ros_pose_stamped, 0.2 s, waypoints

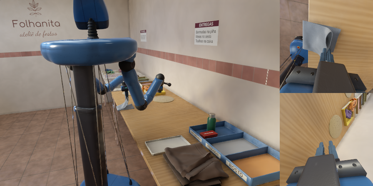R 619 -317 208, 68 18 -71, 68 18 71, 18. L 627 34 117, 4 -6 -100, 56 -83 7, 3. Base. Camera -1184 -750 720, 91 32 -28, 32 -95 -4
right_pose: {position: {x: 0.6194, y: -0.3174, z: 0.2085}, orientation: {x: 0.565, y: 0.731, z: 0.303, w: 0.233}}
right_gripper: {position: 0.0183}
left_pose: {position: {x: 0.6268, y: 0.0343, z: 0.1166}, orientation: {x: 0.955, y: 0.294, z: 0.011, w: 0.033}}
left_gripper: {position: 0.0028}
base: {forward: 0.0000, left: 0.0000, turn_left: 0.000}

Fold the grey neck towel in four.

right_pose: {position: {x: 0.6194, y: -0.3174, z: 0.2084}, orientation: {x: 0.565, y: 0.731, z: 0.303, w: 0.233}}
left_pose: {position: {x: 0.6326, y: 0.0247, z: 0.1021}, orientation: {x: 0.956, y: 0.294, z: 0.005, w: 0.013}}
left_gripper: {position: 0.0005}
base: {forward: 0.0000, left: -0.0001, turn_left: 0.000}
